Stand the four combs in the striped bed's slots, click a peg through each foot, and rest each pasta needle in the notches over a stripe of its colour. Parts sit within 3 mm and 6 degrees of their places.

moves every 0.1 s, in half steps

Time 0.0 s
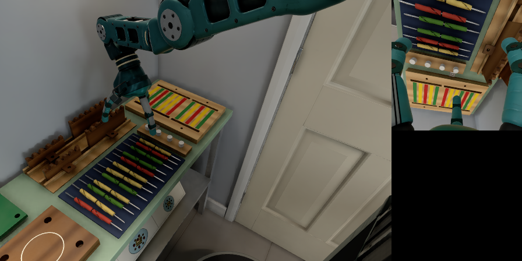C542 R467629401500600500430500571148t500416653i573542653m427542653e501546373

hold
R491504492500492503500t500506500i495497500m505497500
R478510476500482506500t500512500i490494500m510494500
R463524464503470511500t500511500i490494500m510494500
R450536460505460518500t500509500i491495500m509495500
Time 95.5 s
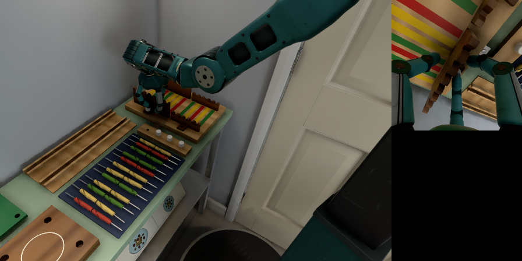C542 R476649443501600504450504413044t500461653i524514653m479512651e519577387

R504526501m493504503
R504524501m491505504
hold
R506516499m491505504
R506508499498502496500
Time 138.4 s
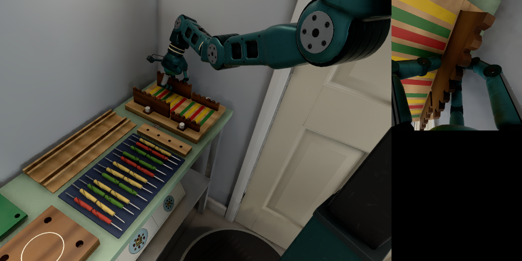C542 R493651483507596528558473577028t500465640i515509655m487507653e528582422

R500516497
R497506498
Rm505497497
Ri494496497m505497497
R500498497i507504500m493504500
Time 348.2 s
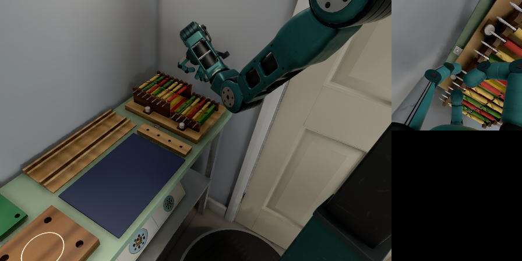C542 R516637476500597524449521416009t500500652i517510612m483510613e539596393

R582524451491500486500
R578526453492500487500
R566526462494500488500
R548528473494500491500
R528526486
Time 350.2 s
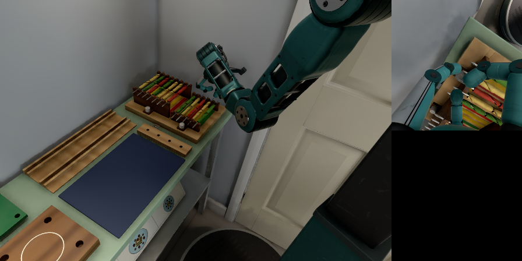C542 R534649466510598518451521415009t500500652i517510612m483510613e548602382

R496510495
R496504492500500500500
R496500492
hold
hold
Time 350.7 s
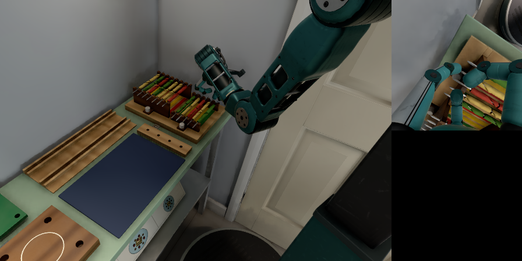C542 R533650465510598518451521416009t500500652i517510612m483510613e548602381

hold
R503498502
R504496505
R504488505
R502482504
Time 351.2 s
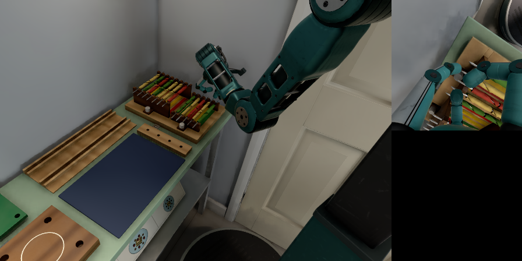C542 R534649466511598518451521416009t500500652i517510612m483510613e548602382

R500476503
R498478503
R499486502
hold
hold
R500500500
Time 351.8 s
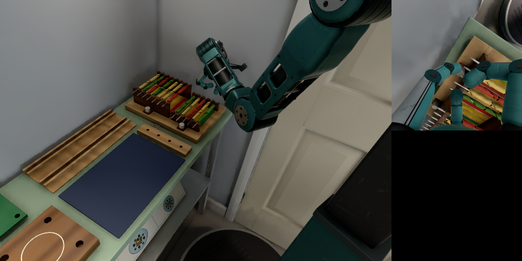C542 R533645466510598518451521416009t500500652i517510612m483510613e548602383

R499498502500500503500
R492490504504508511500
R486480509507518520500
R476478515510528533500
R470480520516536542500
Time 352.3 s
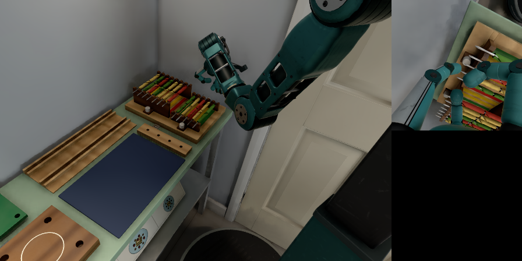C542 R529641469496597523436515425009t500500652i517510612m483510613e548602384

R465484523518542549500
R462484527516544552500
R463480529516546555500
R464480528513546555500
R465480526513546555500
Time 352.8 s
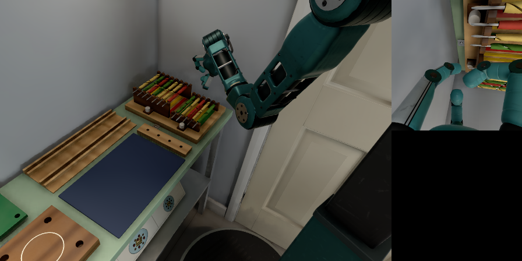C542 R519636476466583544411487457009t500500652i517510612m483510613e549602384

R468480523511548556500
R467482520506548555500
R465484516503548555500
R465486513503546555500
R467490510501546556500
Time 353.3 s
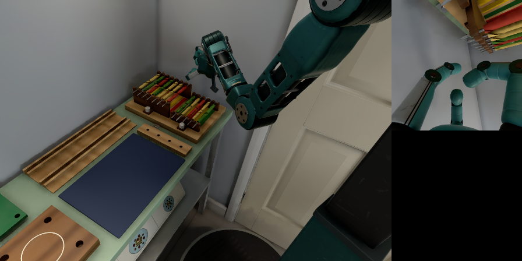C542 R511632481455563563415449490009t500500652i517510612m483510613e549602384

R470492507496548555500
R471492505492548554500
R475492504490548553500
R478490503489550554500
R480490500487550553500
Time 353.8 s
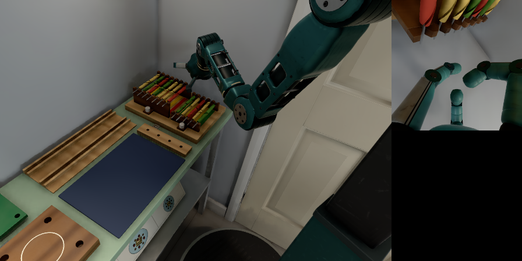C542 R503629483461545580456414527009t500500652i517510612m483510613e548602384

R483488500487552550500
R488486499484552548500
R488486499484552548500
R490486497481552548500
R490486493479552547500
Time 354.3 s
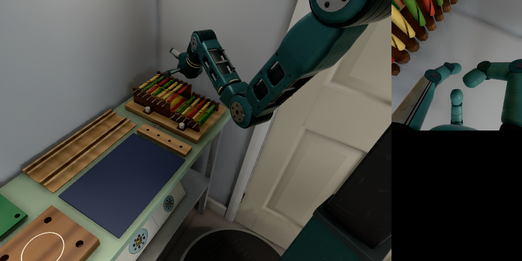C542 R501626482480545587507412547009t500500652i517510612m483510613e545601385

R490484490478552546500
R490484487476552545500
R490482483476552545500
R492482481475552544500
R496482479472552544500
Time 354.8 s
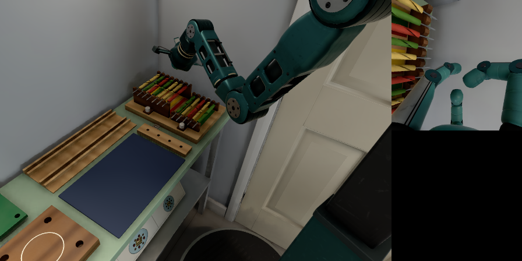C542 R499622478499559581561436547009t500500652i517510612m483510613e543599387

R497482478470552543500
R500484477470552540500
R502488477468552539500
R507488478467554537500
R508488476465554536500
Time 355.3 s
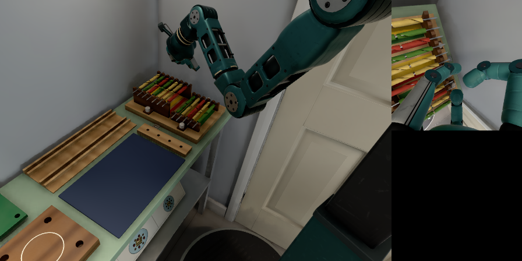C542 R499619472508580560594474522009t500500652i517510612m483510613e541598391

R506486475463554535500
R506486472462554534500
R505484474462552534500
R502482474463552532500
R501480476464548531500
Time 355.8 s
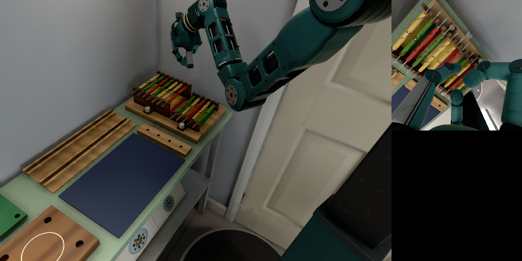C542 R500615464500597524596506474009t500500652i517510612m483510613e542596395

R498480479465544529500
R499482484472536524500
R498486489480528517500
R498492493488516509500
hold
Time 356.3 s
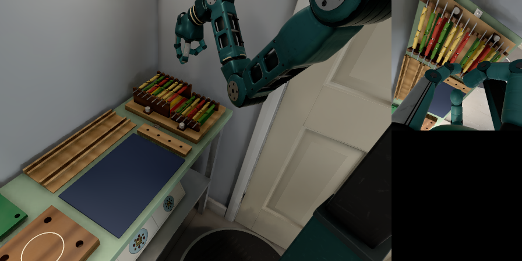C542 R500611460488599507585514450009t500500652i517510612m483510613e543595398

R500500500499500502500
hold
hold
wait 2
R500500497
R501502498
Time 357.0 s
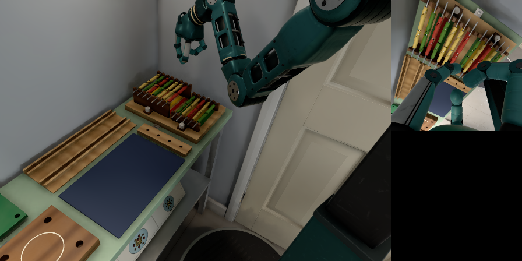C542 R500612460488599507586514450009t500500652i517510612m483510613e543595398

hold
hold
hold
Rt500496502i501501504m499501504
Rt500475508i509505522m491505522
Rt500451508i530517538m470517538
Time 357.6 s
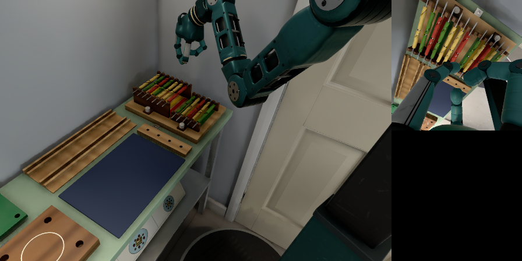C542 R500612460488599507586514450012t500498654i517510615m482510615e544595397

Rt500433501i544526534m456525534
Rt500442494i546527518m454527518
Rt500464492m470517503
Rt500483494
Ri504502499
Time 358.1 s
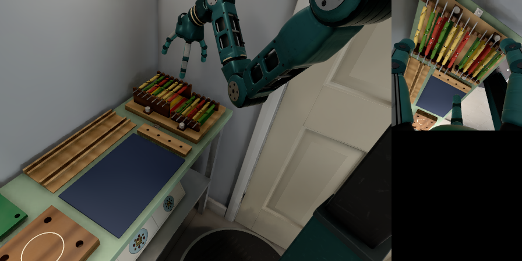C542 R500612460488599507586514450148t500418654i572541653m429541653e544595397

hold
hold
hold
hold
hold
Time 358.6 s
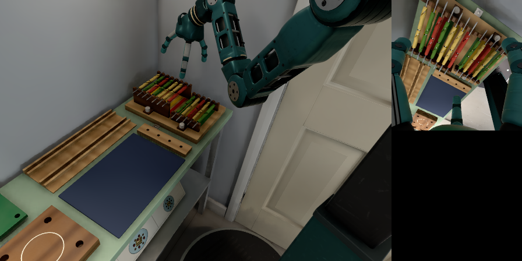C542 R500612460488599507586514450148t500415652i573542653m428542653e544595397

hold
hold
hold
hold
hold
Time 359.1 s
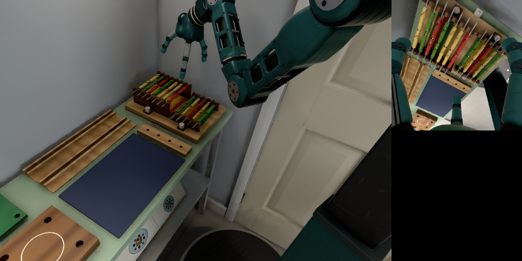C542 R500612460488599507586514450148t500415652i573542653m428542653e544595397

done
